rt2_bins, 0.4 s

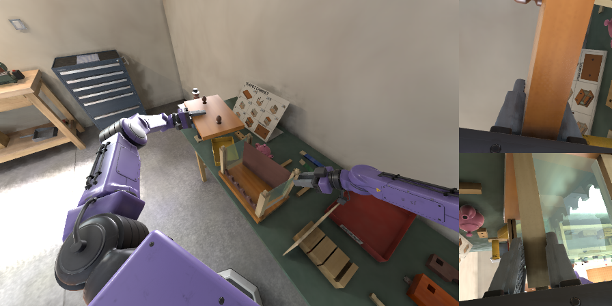R 571 -34 208, 6 75 -65, -100 8 0, 27. L 654 500 298, 73 -68 0, 0 0 -100, 27. Base. Camera 121 40 749, 59 34 -73, 50 -87 0

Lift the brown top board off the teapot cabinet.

0 128 130 128 129 128 108 255 128 128 128 128 128 128 255 128 128 128
